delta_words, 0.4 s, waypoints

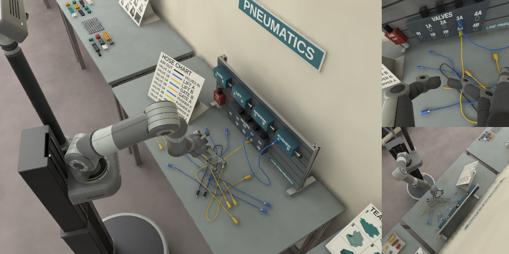R 57 1363 1030, 53 68 51, 46 28 -84, 12, tips 0 -21 156, 30 123 159, 0 14 156, -30 123 158. Base. Camera 1515, -2 76 64, 100 2 0

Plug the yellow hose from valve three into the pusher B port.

R right 32 down 31 near 102 tipnear 8 cw 28 tipright 3 open 11t500497502i500502499m500508504r500502499 B500500500
